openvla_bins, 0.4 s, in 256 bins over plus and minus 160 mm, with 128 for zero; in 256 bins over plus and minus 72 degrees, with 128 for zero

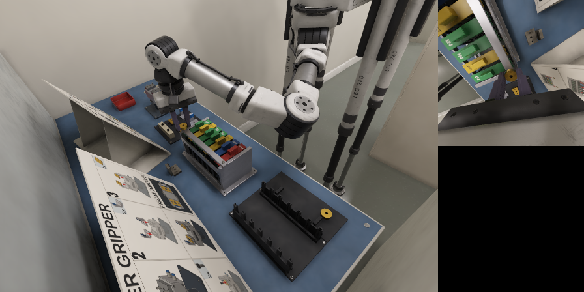R -115 -68 685, 11 73 68, -90 37 -25, 24. Base. Camera 535, -12 -72 -68

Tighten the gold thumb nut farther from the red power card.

128 128 128 127 122 123 87 128 128 128
